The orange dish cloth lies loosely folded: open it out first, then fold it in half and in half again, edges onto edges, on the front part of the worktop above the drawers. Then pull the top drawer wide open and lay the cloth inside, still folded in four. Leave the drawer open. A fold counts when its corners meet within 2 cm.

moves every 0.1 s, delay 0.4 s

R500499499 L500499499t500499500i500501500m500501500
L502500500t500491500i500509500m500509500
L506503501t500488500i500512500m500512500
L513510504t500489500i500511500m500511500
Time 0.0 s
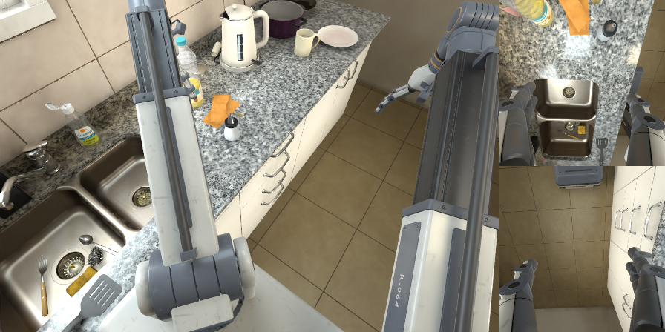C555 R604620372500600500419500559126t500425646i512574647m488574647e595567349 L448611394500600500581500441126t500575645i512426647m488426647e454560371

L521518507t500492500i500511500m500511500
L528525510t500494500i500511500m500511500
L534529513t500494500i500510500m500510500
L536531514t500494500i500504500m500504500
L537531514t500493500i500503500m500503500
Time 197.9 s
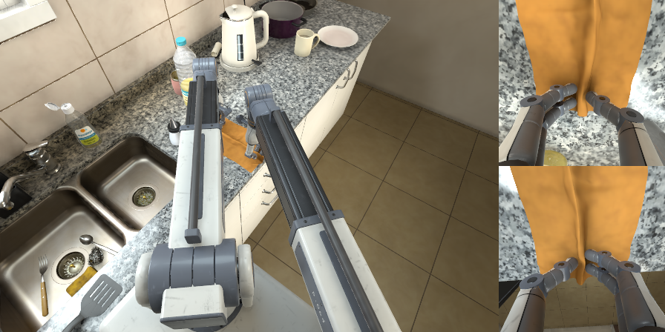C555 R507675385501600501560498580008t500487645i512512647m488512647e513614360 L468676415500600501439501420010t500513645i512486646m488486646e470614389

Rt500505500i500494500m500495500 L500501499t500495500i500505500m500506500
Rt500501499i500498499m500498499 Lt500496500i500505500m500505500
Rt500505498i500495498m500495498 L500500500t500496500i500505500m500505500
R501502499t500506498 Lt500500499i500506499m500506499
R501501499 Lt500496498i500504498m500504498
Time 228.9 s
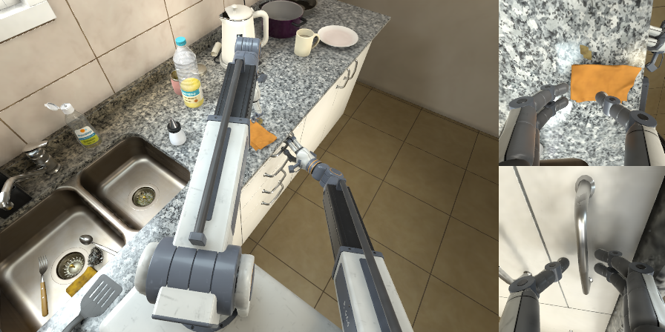C555 R535704418439517578486402510035t500473645i512526646m488525647e569682349 L498662417500600501569501428038t500528645i512473647m488473646e496602391

Rt500505500i500495500m500495500
Rt500505500i500495500m500495500
Rt500505500i500495500m500495500
Rt500505500i500495500m500495500
Rt500505500i500495500m500495500
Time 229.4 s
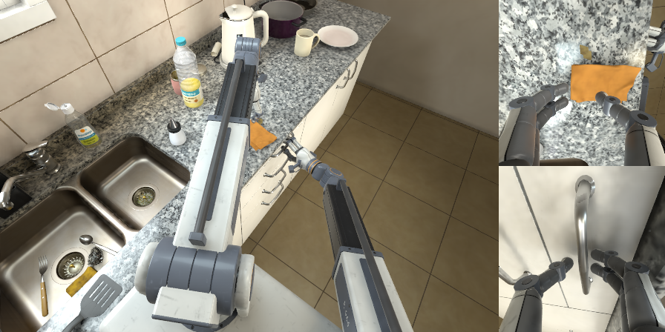C555 R535704418439517578486402510021t500481645i512519646m488518647e569682349 L498662417500600501569501428038t500528645i512473647m488473646e496602391

Rt500505500i500495500m500495500
Rt500505500i500495500m500494500
Rt500505500i500495500m500494500
Rt500505500i500495500m500494500
Rt500501500i500499500m500499500
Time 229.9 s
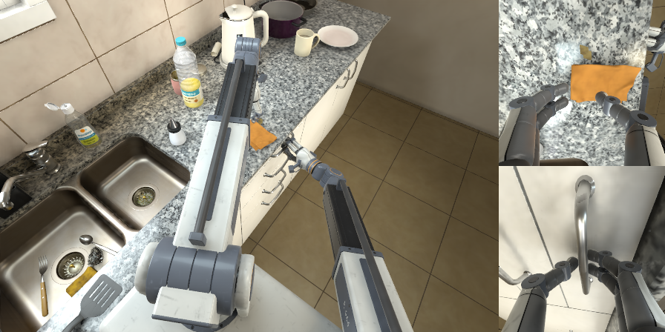C555 R535704418439517578486402510006t500488645i512512647m488511647e569682349 L498662417500600501569501428038t500528645i512473647m488473646e496602391

Rt500505498i500496498m500496498
Rt500510495i500492496m500491496
Rt500515492i500488495m500488494
Rt500511495i500491497m500490496
R501498498t500504498i500497499m500496498
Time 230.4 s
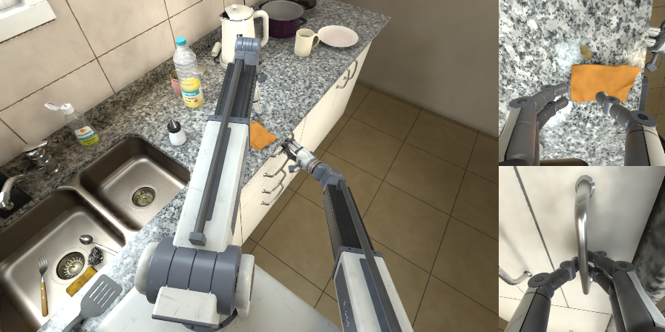C555 R535704418439517578486402510000t500493645i512507647m488506647e569682349 L498662417500600501569501428038t500528645i512473647m488473646e496602391

R503498497t500507497i500495498m500493497
R509498493t500504498i500497499m500496498
R516499487m500495498
R526499480t500506497i500496498m500493497
R537498473t500508496i500494497m500487494
R545498467t500510495i500491496
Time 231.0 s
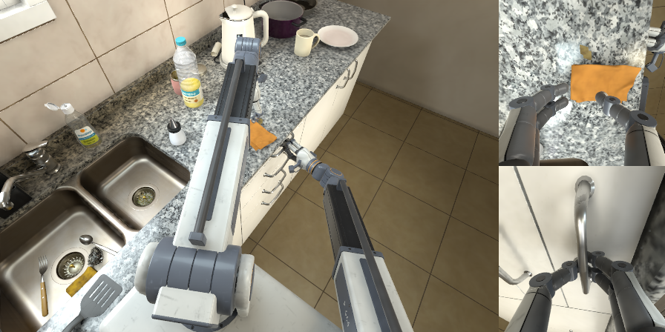C555 R535704418439517578486402510000t500497644i512504646m488504646e569682348 L498662417500600501569501428038t500528645i512473647m488473646e496602391

R546498467t500512494i500491496m500484493 L501498498
R541499470t500513493i500491496
R539499471t500513493m500487494 L499499499
R540498471t500513493i500491496m500486494
R541498470m500486493
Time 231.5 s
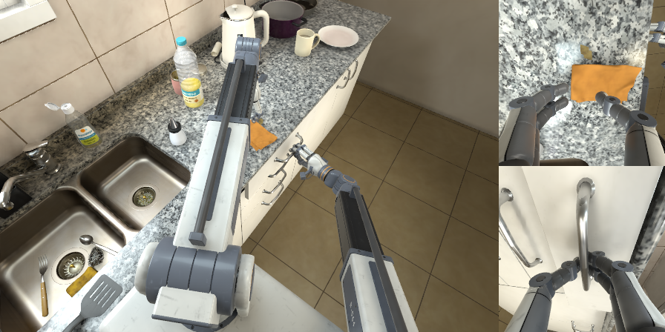C554 R546709417439517577486402510000t500496644i512503645m488506647e579686347 L495667426500600501569501428038t500528645i512473647m488473646e493607400

R541498470
R540498470 L500498499
R540498470
R540498470
R540498470
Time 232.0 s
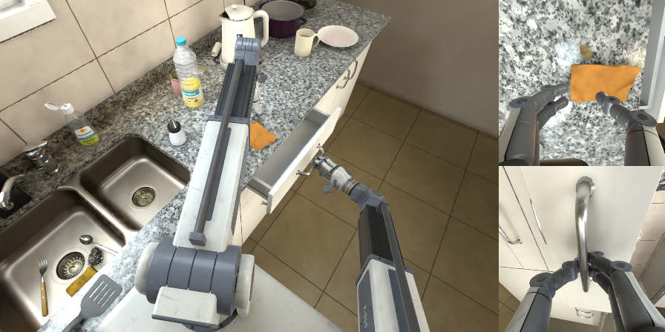C555 R566704395439517577486402510000t500497644i512502645m488505647e595681328 L498662417500600501569501428038t500528645i512473647m488473646e496602391

R540498470m500487494
R540498471
R540498471
R540498470
R541498470
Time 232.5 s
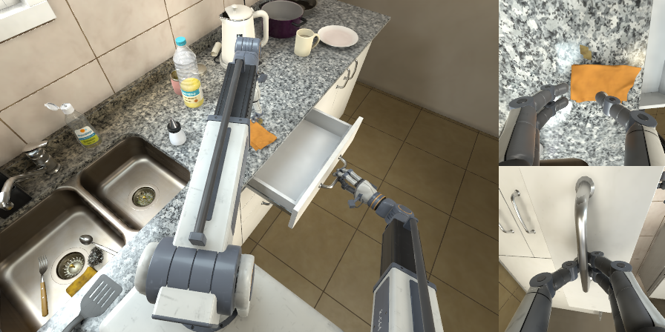C555 R587704380439517577486402510000t500497644i512502645m488505647e613681313 L498662417500600501569501428038t500528645i512473647m488473646e496602391

R538498472
R533498476
R527498480
R523498483
R521498485
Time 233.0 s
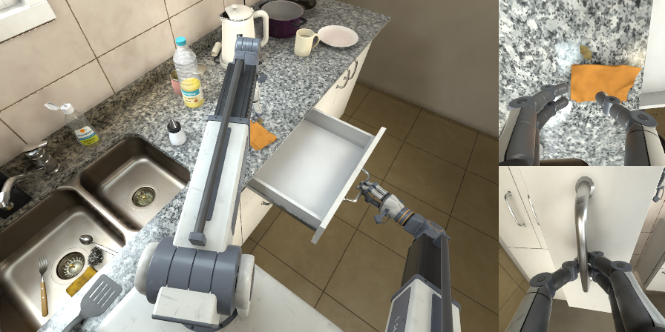C555 R606704366439517577486402510000t500497644i512502645m488505647e629681302 L498662417500600501569501428038t500528645i512473647m488473646e496602391

R521498485
R520498486
R518498487501500500500
R514498490
hold
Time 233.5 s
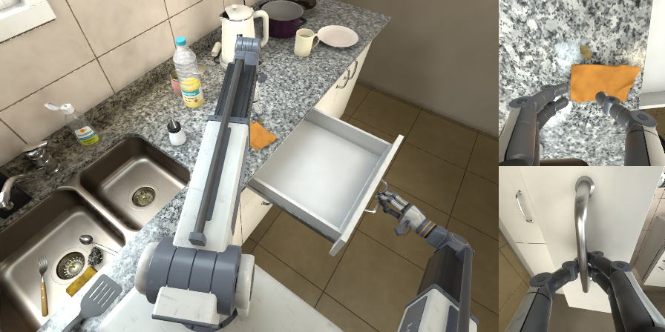C555 R617704357439517577486402510000t500497644i512502645m488504647e639681296 L498662417500600501569501428038t500528645i512473647m488473646e496602391

hold
R501498499t500513493
hold
Rt500510495i500493497m500491496 L499500499
Rt500503499i500498499m500497499 L498505499
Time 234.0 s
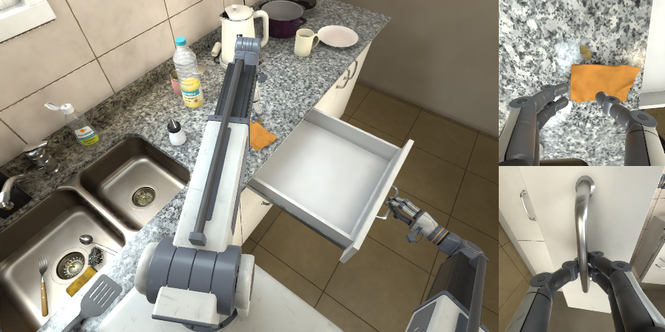C555 R623704353439516577486401510000t500497644i512502645m488504647e643682293 L498662417500600501569501428038t500528645i512473647m488473646e496602391

Rt500499500i500501500m500501500 L496511499
Rt500498500i500502500m500502500 L494516499
R500498500t500497500i500503500m500503500 L493519499
Rt500496500i500504500m500504500 L494519499
Rt500488500i500512500m500513499 L495515499
R499499500t500485500i500515500m500515499 L497511499
Rt500487501i500513501 L499508499
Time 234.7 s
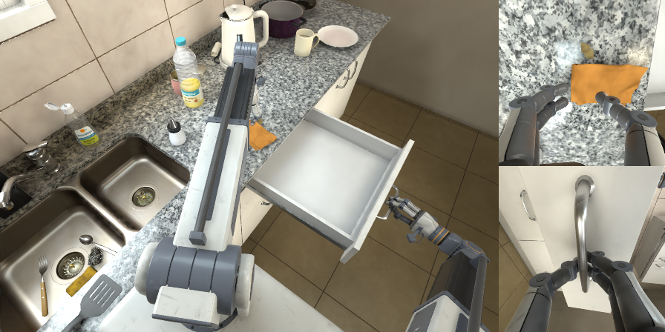C555 R624704353439516577486401510000t500495645i512504646m488506647e643681293 L497667417500600501569501428038t500528645i512473647m488473646e494607391

Rm500506500 L500506499
R499499499 L500506499
hold
Ri500501500 L499501499
hold
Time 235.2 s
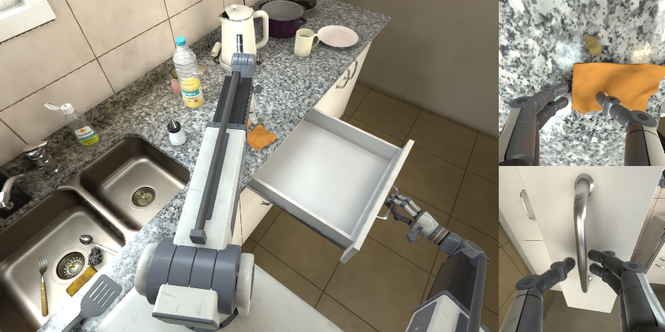C555 R624704353439516577486401510024t500479645i512519646m488521646e643681293 L495674417500600501569501428038t500528645i512473647m488473646e493613391

hold
Lt500500501
hold
R499498500
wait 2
R499499500
hold
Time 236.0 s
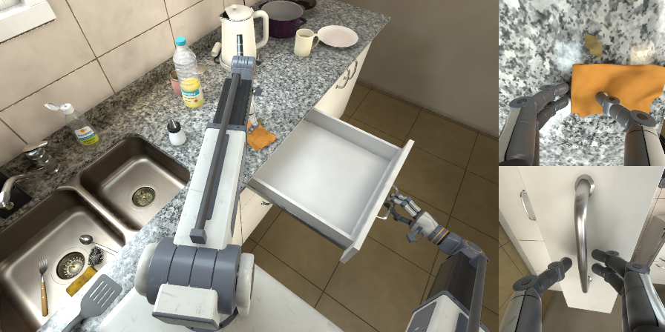C555 R623704353439516577486401510027t500477646i512522647m488522646e643682293 L495676417500600500569500428038t500528646i512473647m488473646e493613391

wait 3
L499501499
hold
Lt500495500i500504500m500504500
Li500505500m500505500
Lt500495500i500505500
L500501500t500495500i500505500m500505500
L500502500t500495500i500505500m500505500
Lt500495500i500505500m500505500
Lt500495500i500505500m500505500
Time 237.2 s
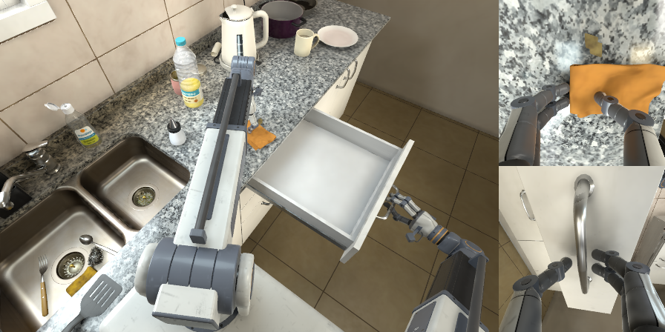C555 R623704354439516577486401510027t500477646i512522647m488522646e643682293 L495676417500600500569500428031t500525646i512476647m488476646e493613391

Lt500496500i500505500m500505500
Lt500496500i500505500m500505500
Lt500496501i500505500m500505500
Li500505500m500505500
Lt500496501i500505500m500505500
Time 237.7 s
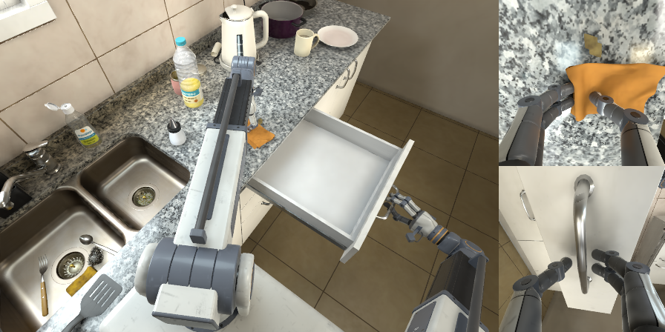C555 R623704354439516577486401510027t500477646i512522647m488522646e643682293 L495676417500600500569500428017t500518645i512483647m488483646e493614391

Lt500496500i500505500m500505500
Lt500495500i500506500m500505500
Lt500501500i500506500m500506500
Lt500501500i500507499m500506499
L499501500i500508499m500507499
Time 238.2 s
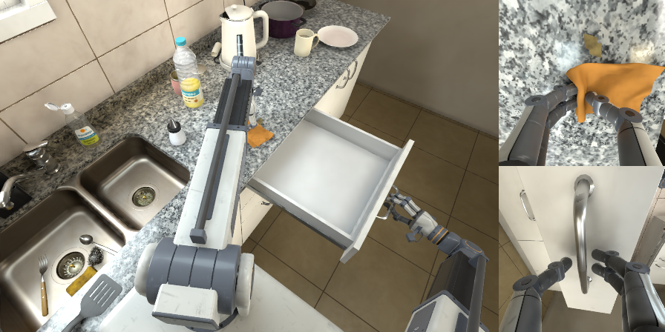C555 R623704354439516577486401510027t500477646i512522647m488522646e643682293 L495676417500600500569500428005t500512645i512490647m488490647e493614391

L499501499t500498499i500503498m500503498
Lt500494498i500505497m500505497
L500502499t500492498i500506497m500506497
Lt500493498
hold
